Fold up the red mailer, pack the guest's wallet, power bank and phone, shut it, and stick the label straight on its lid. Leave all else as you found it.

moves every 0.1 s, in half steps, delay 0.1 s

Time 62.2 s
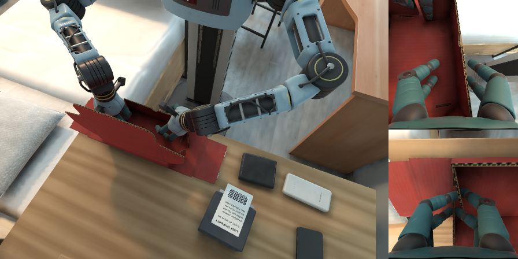C563 R441665341498600493594499465000t518505623i519519635m481507625r481494625e404611410 L483664341450578538545485588050t519533631i519467631m481458632r481533631e582605341

L507406507m500508499e517460497
L510414500498500498500m500510499
L515434487495500495500
Ri500486496 L529462459486496487500
L545484431478494479500
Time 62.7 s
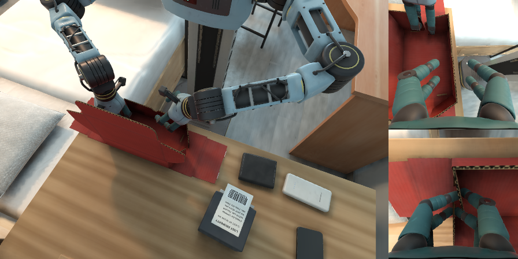C563 R441665341498600492594499465000t518505623i519519635m481507625r481494625e404612411 L485648341451579537544486588050t519533631i519467631m481465631r481533631e585597341

L559500408469490473500
L568506397466490469500
L570512404466492467500
Re503502496 L571518421470494465500e502470500
L574528439475496464500
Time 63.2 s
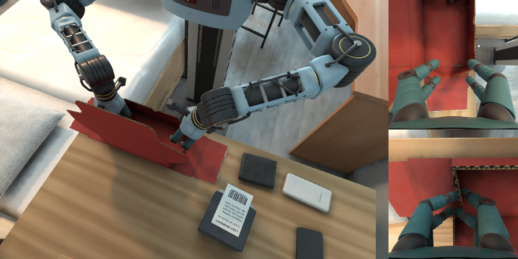C563 R441665341498600492594499465000t518505623i519519635m481507625r481494625e404612412 L497649322466592517538497593050t519533631i519467631m481466631r481533631e587591341

L572532455479498463500
L555526472485498473500
L531516486493500482500
hold
L504504499499500496500
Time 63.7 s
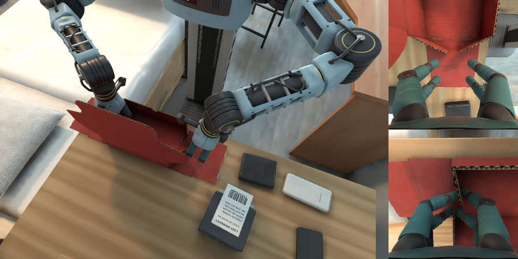C563 R441665341498600492594499465000t518505623i519519635m481507625r481494625e403611411 L508654315483598506536500593050t519533631i519467631m481466631r481533631e588588341

hold
hold
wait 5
R502516500
R500520500
R500522500
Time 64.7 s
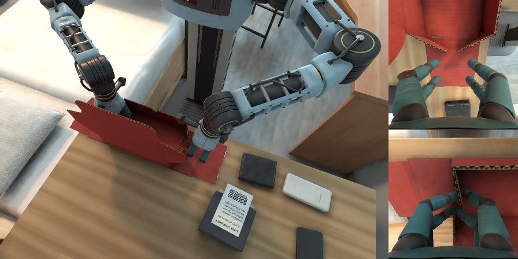C563 R441665341498600492594499465000t518505623i519519635m481507625r481494625e403611411 L509654315485599506536500593050t519533631i519467631m481466631r481533631e587588341

hold
R500516498
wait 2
R499516496
R499518496
hold
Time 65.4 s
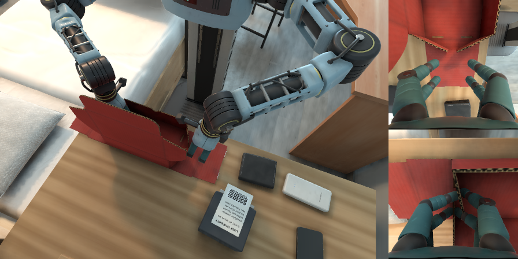C563 R441666341498600492594499465000t518505623i519519635m481507625r481494625e404612412 L509654315485599506536500593050t519533631i519467631m481466631r481533631e587588341

hold
R498518498 L498502498
hold
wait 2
L498518500t500501500i500499500m500499500
L494534501498500498500
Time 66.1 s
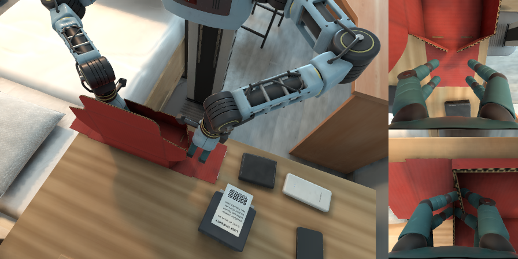C563 R441667341498600491594499465000t518505623i519519635m481507624r481494625e404612412 L509654315485599506536500593050t519533631i519467631m481466631r481533631e587588341

L489546502499500496500
L480548506497500493500
L463536511
L445522519498500498500
L434514525501500504500e447504489
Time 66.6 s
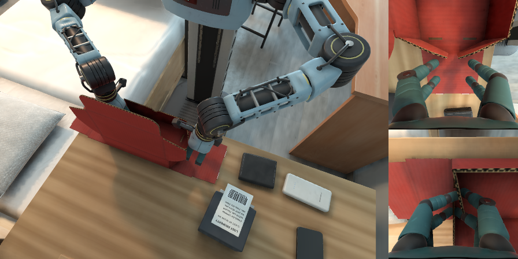C563 R441667341498600491594499465000t518505623i519519635m481507624r481494625e404612412 L506662316487599505536500593051t519534631i519467631m481466631r481533631e583591340

L427508528502500509500
L434506525504500511500
L438504524504500511500
L451502519i500499500
L463500513
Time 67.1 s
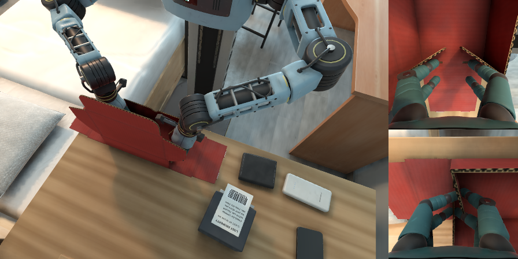C563 R441667341498600491594499465000t518505623i519519635m481507624r481494625e404612411 L493664320483598507536500593051t519534631i519467631m481466631r481533631e574592338

L478500508
L491498504i500498500
L520490494
L549480481
L580464469500502500500
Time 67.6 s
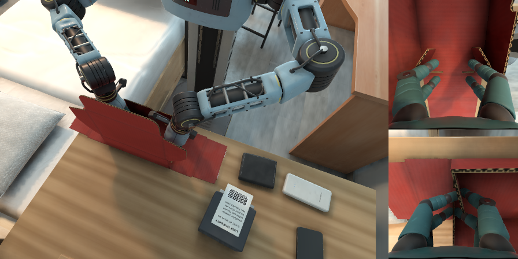C563 R441667341498600491594499465000t518505623i519520635m481507624r481494625e404612411 L489663322482598507536500593051t519534631i519466631m481466631r481533631e572593338

L597456463498508502500e583478513
L596466460494534501500e574482515
L585484462488562500500i500501500e556490513
L570504465484582499500i500501500e538500512
L559516469482592498500e531506510
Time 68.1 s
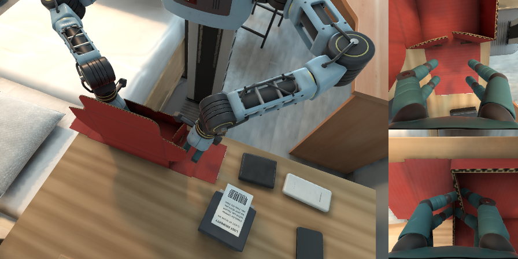C563 R441667341498600491594499465000t518505623i519520635m481507624r481494625e404612412 L506657315481598506550504587053t519534631i519465631m481466631r481533631e586589341

L553520470482596498500e525508509
L551520470480598500500e525506509
L551520468480598500500
L550520467480596500500
L545516470482586500500
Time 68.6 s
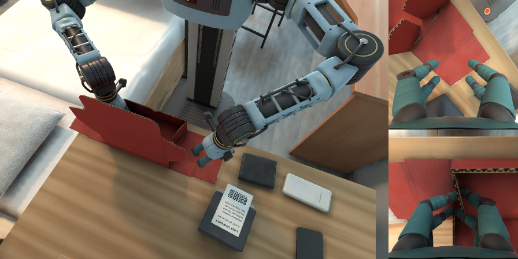C563 R441667341498600491594499465000t518505623i519520635m481507624r481494625e404612411 L518660309485599504592513537052t519534631i519466631m481466631r481533631e592591343

L536512475484574499500
L524508482490548500500
L512504492494526499500
hold
hold
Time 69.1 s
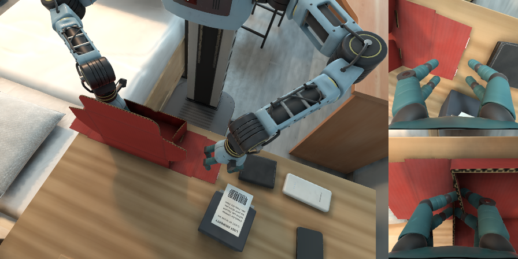C563 R441667341498600491594499465000t518505623i519520635m481507624r481494625e404612411 L526663304486599501598514491052t519534631i519466631m481466631r481533631e595592344

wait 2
Lt500502500i500499500m500499500r500502500
Lt500509502i500491502m500491502r500510502
Lt500518502i500479502m500479502r500521502
Lt500524500i500472500m500472500r500528500
Lt500523498i500476498m500476498r500525498
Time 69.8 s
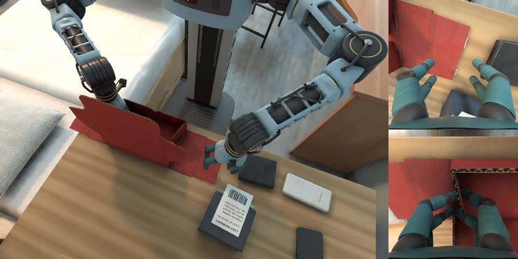C563 R441667341498600491594499465000t518505623i519520635m481507624r481494625e404612411 L526663304486599501598514489076t519547633i519454633m481454633r481546633e595592344

hold
hold
hold
hold
L498508500t500488500i500512500m500512500r500488500
L498516500r500488500
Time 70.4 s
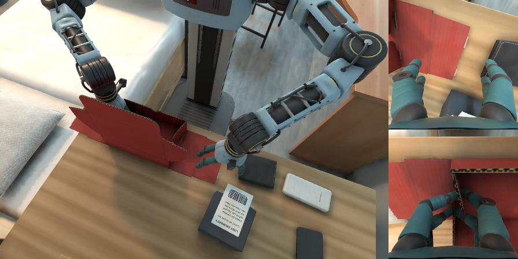C563 R441667341498600491594499465000t518505623i519520635m481507624r481494625e404612411 L526663304486599501598514489112t519565631i519435631m481435631r481566631e595592344

L498524498t500489500i500512500m500512500r500489500
L498530498t500490499i500511499m500511499r500490499
L498532500t500489498i500511498m500511498r500489500
L500534502t500489493i500511493m500512493r500489496
L499530504t500485485i500514486m500514486r500489489
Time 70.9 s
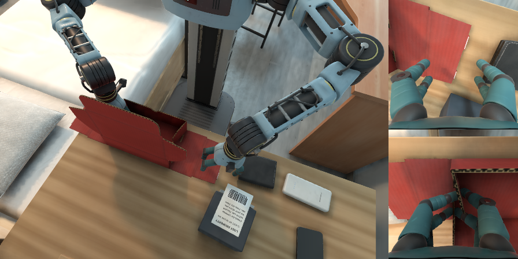C563 R441667341498600491594499465000t518505623i519520635m481507624r481494625e404612411 L526667304486599501598514489079t519547631i519452631m481452631r481550631e594594344

L500524502t500485483i500516483m500516483r500485484
L500516502t499488487i500513486m500513486r500485484
Lt500491491i500510489m500510489r500488487
Lt500497497i500507494m500507494r500491491
Lt500498497i500502497m500502497r500497496
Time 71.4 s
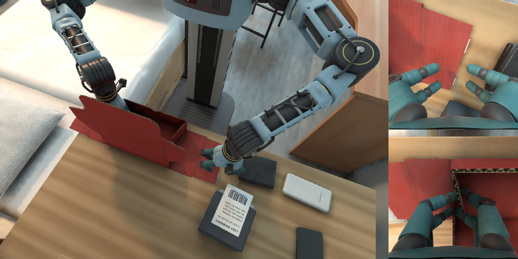C563 R441667341498600491594499465000t518505623i519520635m481507624r481494625e404612411 L526672305486599501598514489039t518527612i519472613m481472613r481529614e594596344

Lt500497499i500503499m500503499r500498498
Lt500499499i500501499m500501499r500499499
Lt500496498i500507496m500507496r500492496
Lt500499499i500501499m500501499r500499499
L496506499t500499500r500499500
L495512497t500501501e491500496
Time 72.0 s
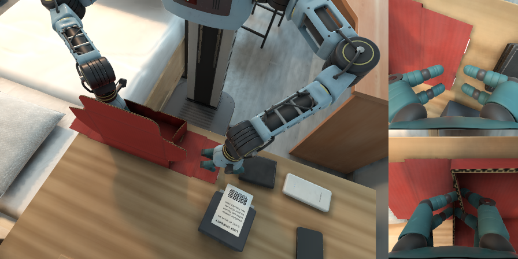C563 R441667341498600491594499465000t518505623i519520635m481507624r481494625e404612411 L526672305486599501598514489027t519522608i519479608m481479608r481521608e594596344

L494520499e489502496
L494522499
L491520502
L487512505
L484506507
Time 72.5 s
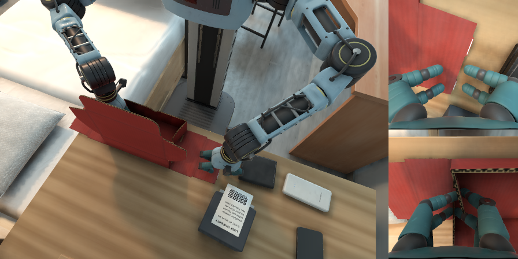C563 R441667341498600491594499465000t518505623i519520635m481507624r481494625e404612412 L525675304486599501598514489030t519523609i519477609m481477609r481523609e592596343

L482504507
L482502507
L482502507
Lt500498500
L487504505t500497499
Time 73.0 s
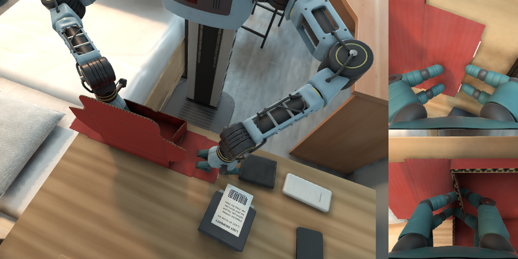C563 R441667341498600491594499465000t518505623i519519635m481507624r481494625e404612411 L523675305486599501598514489032t519526610i519477609m481477609r481523609e591597343

Lt500496498
Lt500495498
L489502506
L487496505t500494498
L487492503
L487490502t500493497
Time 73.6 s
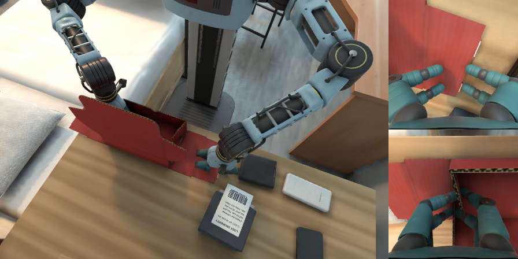C563 R441667340498600491594499465000t518505623i519519635m481507624r481493625e404612412 L522675306487599501598514488033t519526611i519477609m481477609r481523609e590597343

L489488502t500492496
L489484504t500491495
L487482505t500490495
L487482505t500490495
L484480507t500490494
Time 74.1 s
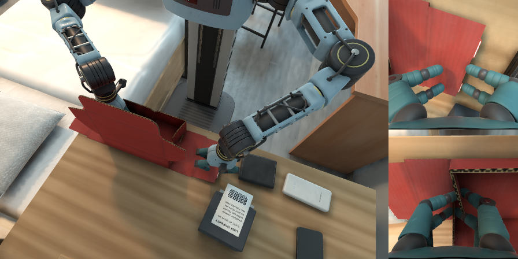C563 R441667340497600491594499465000t518505623i519519635m481507624r481493625e404612412 L522673305486599501598514488033t519526611i519477609m481477609r481523609e591596343

L482478507t500489494
L478474508
L474472509t500489495
L467470512t500489495
L462470517
